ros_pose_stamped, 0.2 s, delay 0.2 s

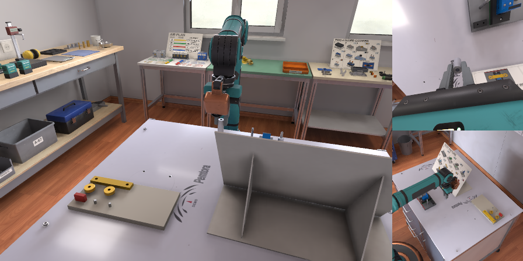R 622 72 155, 0 -1 -100, -2 100 -1, 19. Base. Camera 1367 232 520, -84 -28 -47, -31 95 0
pose: {position: {x: 0.6220, y: 0.0724, z: 0.1554}, orientation: {x: -0.011, y: 1.000, z: -0.003, w: 0.001}}
gripper: {position: 0.0188}
base: {forward: 0.0000, left: 0.0000, turn_left: 0.000}

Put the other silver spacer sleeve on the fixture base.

pose: {position: {x: 0.5167, y: 0.1582, z: 0.1509}, orientation: {x: -0.011, y: 1.000, z: 0.001, w: -0.001}}
gripper: {position: 0.0089}
